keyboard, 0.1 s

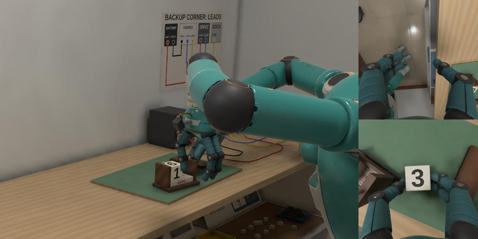R 60 524 1767, -45 89 7, 14 0 99, 40, tips 0 -29 145, 12 28 146, -12 28 147. L 60 402 1321, 0 100 0, -70 0 71, 61, tips 0 40 145, 12 -38 146, -12 -38 146. Camera 564, 1 21 98, 100 -5 0

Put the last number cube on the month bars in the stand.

R> r13 x15 L> a5 r4 w20 i3 e4 l1
